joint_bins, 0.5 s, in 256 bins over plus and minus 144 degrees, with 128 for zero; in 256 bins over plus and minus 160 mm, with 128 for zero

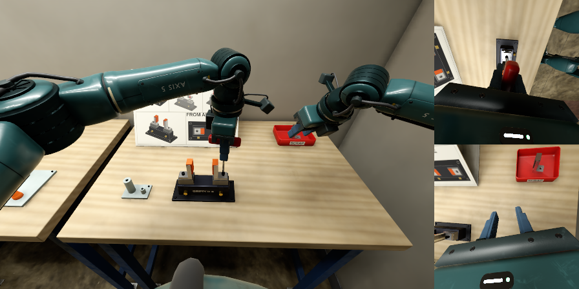R joints 98 71 -91 116 -106 70 43, 504 -306 170, 53 6 -85, 9 -100 -1, 38. L joints 97 -1 -87 75 -84 96 -32, 451 -76 164, 0 1 -100, -95 31 0, 17. Torso joints 370. Base. Head -8 39. Camera 114 -11 469, 77 -10 -63, -13 -99 0

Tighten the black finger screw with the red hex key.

128 128 128 128 128 128 128 88 129 128 127 127 130 127 182 0 128 128 128 128 128 128
